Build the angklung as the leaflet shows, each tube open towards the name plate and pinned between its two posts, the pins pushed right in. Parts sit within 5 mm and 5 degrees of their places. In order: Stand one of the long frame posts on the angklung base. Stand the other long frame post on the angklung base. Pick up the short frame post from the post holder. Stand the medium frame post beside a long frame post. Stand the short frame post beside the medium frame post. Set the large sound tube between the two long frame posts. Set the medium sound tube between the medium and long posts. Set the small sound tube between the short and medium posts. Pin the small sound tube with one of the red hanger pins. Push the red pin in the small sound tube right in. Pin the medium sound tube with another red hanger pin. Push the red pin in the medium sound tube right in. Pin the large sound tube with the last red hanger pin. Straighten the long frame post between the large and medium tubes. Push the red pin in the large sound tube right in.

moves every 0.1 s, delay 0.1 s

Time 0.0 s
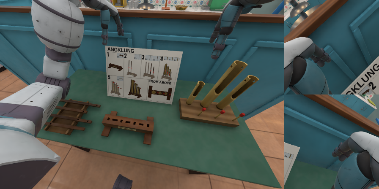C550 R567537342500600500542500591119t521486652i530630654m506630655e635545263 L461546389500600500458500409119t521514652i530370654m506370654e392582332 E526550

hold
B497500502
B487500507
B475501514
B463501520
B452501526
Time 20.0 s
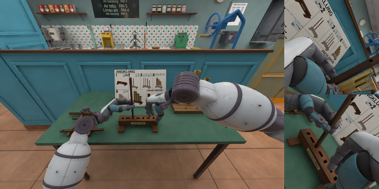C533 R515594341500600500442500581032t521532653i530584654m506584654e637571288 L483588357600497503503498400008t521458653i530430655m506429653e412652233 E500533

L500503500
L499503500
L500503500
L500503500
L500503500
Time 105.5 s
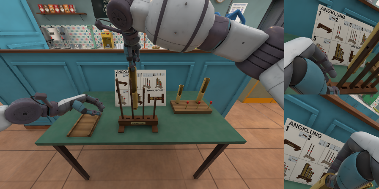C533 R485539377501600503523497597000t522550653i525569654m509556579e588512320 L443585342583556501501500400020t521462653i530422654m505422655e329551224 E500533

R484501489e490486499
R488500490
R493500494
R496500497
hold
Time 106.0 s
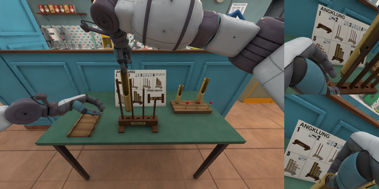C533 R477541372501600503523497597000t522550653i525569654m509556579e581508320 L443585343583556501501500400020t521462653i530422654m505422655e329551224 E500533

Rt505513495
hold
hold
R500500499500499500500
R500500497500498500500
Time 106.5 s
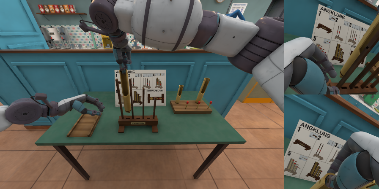C533 R476541372500600503523497597000t522549652i525569654m509556579e581508320 L443585343583556501501500400020t521462653i530422654m505422655e329551224 E500533

R501500495501495500500
R502501493501493501500
R502502490501493501500
R502503489501494501500
R501503490500495501500
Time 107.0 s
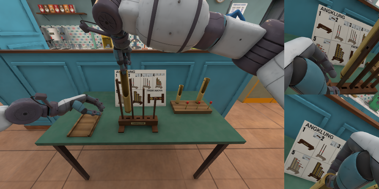C533 R477541369499600505514495599000t522549652i525569654m509556579e585509320 L443585343583556501501500400020t521462653i530422654m505422655e329551224 E500533

R501503491
R500503491500499500500
R500503491e501498499
R500502492e501498499
R500501493499500500500e500497499
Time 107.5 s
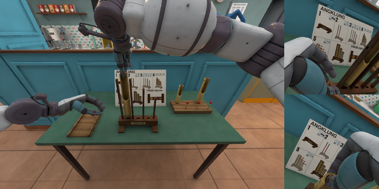C533 R477543363499600506509494599000t522549652i525569654m509556579e588511319 L443585343583556501501500400020t521462653i530422654m505422655e329551224 E500533

R500502495e500500500
R500501497e500500500
hold
hold
hold
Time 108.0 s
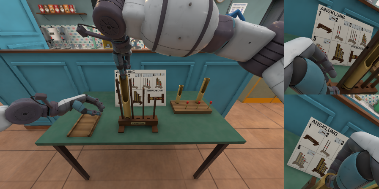C533 R477544361499600505509495599000t522549652i525569654m509556579e589510319 L443585343583556501501500400020t521462653i530422654m505422655e329551224 E500533

hold
R500500499
R500501499
R500502499
R500502499
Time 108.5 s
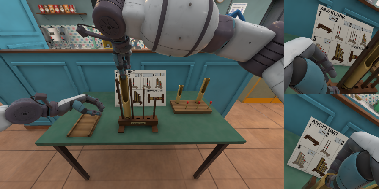C533 R477544361499600505509495599000t522549652i525569654m509556579e589510319 L443585343583556501501500400020t521462653i530422654m505422655e329551224 E500533

R500500500t504513496
hold
hold
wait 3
R500499500
hold
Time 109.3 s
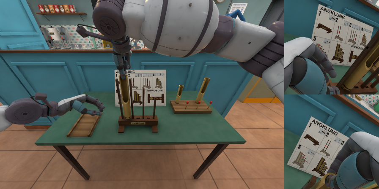C533 R477544361499600505509495599000t522549653i525569654m509556579e589510319 L443585343583556501501500400020t521462653i530422654m505422655e329551224 E500533

R499498500
hold
hold
hold
hold
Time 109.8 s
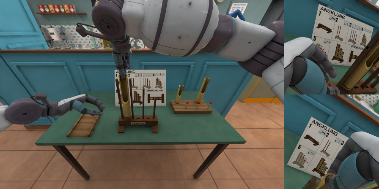C533 R477543361499600505509495599000t522549653i525569654m509556579e589510319 L443585343583556501501500400020t521462653i530422654m505422655e329551224 E500533

hold
hold
hold
hold
hold
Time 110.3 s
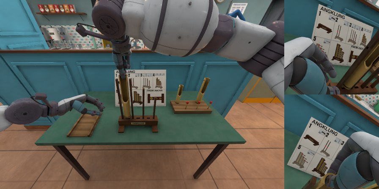C533 R477543361499600505509495599000t522549653i525569654m509556579e589510319 L443585343583556501501500400020t521462653i530422654m505422655e329551224 E500533

hold
hold
hold
hold
hold
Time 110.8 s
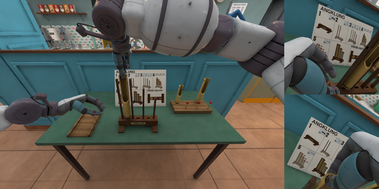C533 R477543361499600505509495599000t522549653i525569654m509556579e589510319 L443585343583556501501500400020t521462653i530422654m505422655e329551224 E500533

hold
hold
hold
hold
R499500500
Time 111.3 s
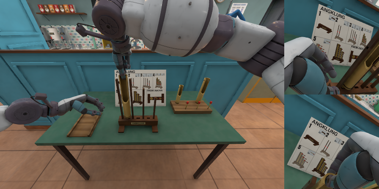C533 R477543361499600505509495599000t522549653i525569654m509556579e589510319 L443585343583556501501500400020t521462653i530422654m505422655e329551224 E500533

R499501500
hold
hold
R500500499
R500501499
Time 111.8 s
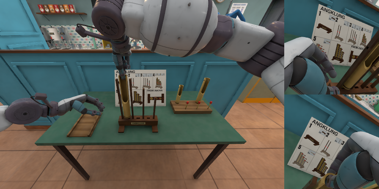C533 R476544361499600505509495599000t522549653i525569654m509556579e588510319 L443585342583556501501500400020t521462653i530422654m505422655e329551224 E500533

hold
R500501500
R500502500
hold
hold
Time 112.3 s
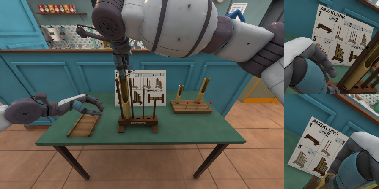C533 R476544361499600505509495599000t522549653i525569654m509556579e588511319 L443585343583556501501500400020t521462653i530422654m505422655e329551224 E500533

R501500499
R501501499
R500502500
R500503501
R500503501
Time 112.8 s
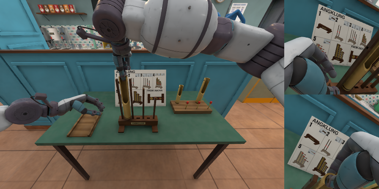C533 R477545360499600505509495599000t522549653i525569654m509556579e589511319 L443585343583556501501500400020t521462653i530422654m505422655e329551224 E500533

R500504500
R500504500
R500504500
R500504500
R500504500
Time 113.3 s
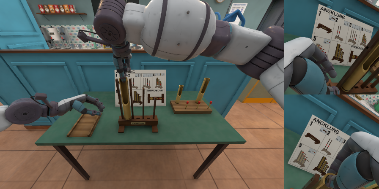C533 R477547361499600505509495599000t522549653i525569654m509556579e589512319 L443585343583556501501500400020t521462653i530422654m505422655e329551224 E500533

hold
R500501500
R499501500
R499502500
hold
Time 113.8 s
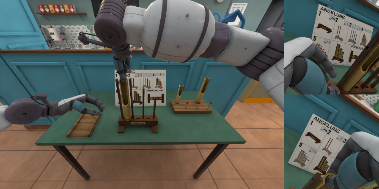C533 R476549361499600505509495599000t522549653i525569654m509556579e589513320 L443585343583556501501500400020t521462653i530422654m505422655e329551224 E500533

hold
Rt502507498i501493498
Rt500501500i500499500
Rt500499500i500501500
hold
Rt501499500i500501500
Rt501499500
Rt501496500i500504500
Rt500496499i499504499
Rt500497500m500500501
Rt500498500m500500502
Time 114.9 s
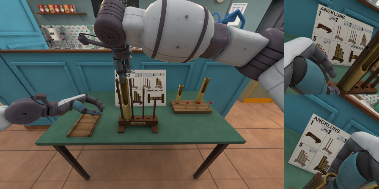C533 R476549361499600505509495599000t522545653i524573654m509556579e589513320 L443585343583556501501500400020t521462653i530422654m505422655e329551224 E500533

Rt500498501i500501501m500501505
Rm500500506
hold
Rt500499500m500497506
Rm500499506
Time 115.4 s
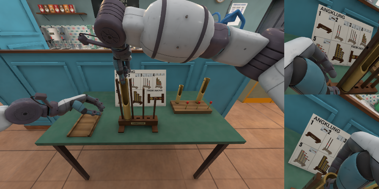C533 R476549361499600505509495599004t522542653i524575655m509556585e589513320 L443585343583556501501500400020t521462653i530422654m505422655e329551224 E500533

Rm500499505
R500498500
R500495499m500500502
R500491500
R500488500
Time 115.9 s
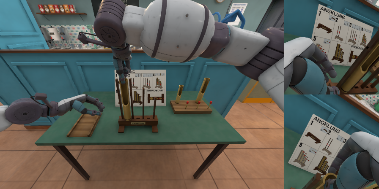C533 R476548360499600505509495599003t522541653i524575655m509554591e589513319 L443585342583556501501500400020t521462653i530422654m505422655e329551224 E500533

R500486500
R504486500e503489496
R511487502500499500500
R520490506
R530494512499499500500
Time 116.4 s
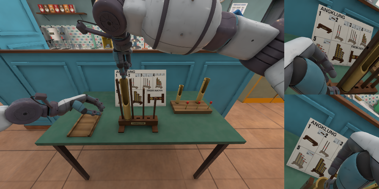C533 R479541361499600505509495599003t522541653i524575655m509554592e590509318 L443585343583556501501500400020t521462653i530422654m505422655e329551224 E500533

R538497516499498500500
R543500517499498500500e536508486
R545500516499498500500e535505484
R544498514499498499500
R543497514499497499500
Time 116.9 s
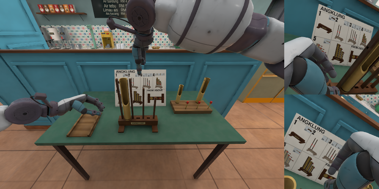C533 R499539369499600503506497600003t522541653i524575655m509554592e607512311 L443585342583556501501500400020t521462653i530422654m505422655e329551224 E500533

R545498516499498500500
R547499517499498500500e531508481
R547502516498498500500e529507481
R546502515499498500500e527507481
R546501516
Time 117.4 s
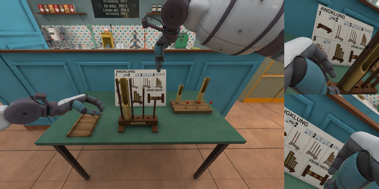C533 R523539377499600500501500600004t522541653i524575655m509554592e624517302 L443585342583556501501500400020t521462653i530422654m505422655e329551224 E500533

R546503516499499500500
R544503516
R543505516e519506483
R543506515
R544505514
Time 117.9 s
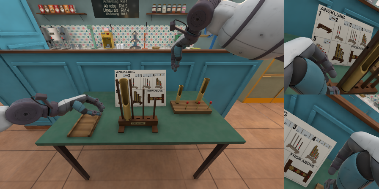C533 R548541386499600499499501600004t522541653i524575655m509554592e636522293 L443585343583556501501500400020t521462653i530422654m505422655e329551224 E500533

R543506513
R543505513
R544506513e514505485
R544507514e513504485
R544506514e511505487
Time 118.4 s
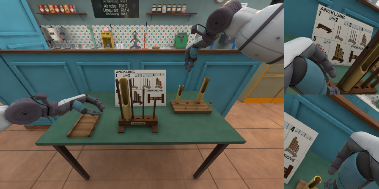C533 R571544394499600499499501600004t522541653i524575655m509554592e644526285 L443585343583556501501500400020t521462653i530422654m505422655e329551224 E500533

R543506514e508506491
R543505514e508505490
R543505515e506504493
R543506515e504503495
R538509514
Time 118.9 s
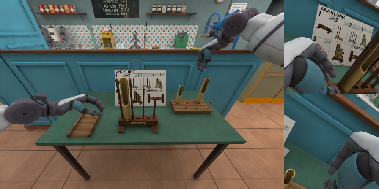C533 R595546402499600499499501600004t522541653i524575655m509554592e648528280 L443585342583556501501500400020t521462653i530422654m505422655e329551224 E500533

R531510513
R523515509
R515514506501500499500
R510515503
R507514502
